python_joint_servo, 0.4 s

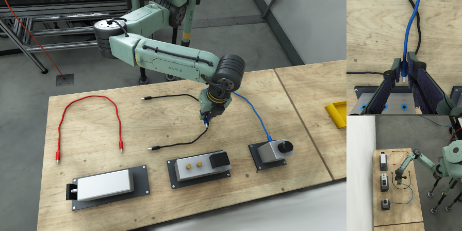R joints 48 105 -78 102 107 -99 57, 706 44 86, 0 0 -100, 0 100 0, 12. Torso joints 569. Camera 947 -171 675, -40 15 -90, 20 98 7
arm.servo_j([0.836, 1.827, -1.353, 1.774, 1.871, -1.727, 0.992])
arm.gripper.move(0.012)
torso.move(0.569)

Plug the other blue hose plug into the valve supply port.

arm.servo_j([0.802, 1.815, -1.374, 1.715, 1.841, -1.724, 0.958])
arm.gripper.move(0.000)
torso.move(0.570)
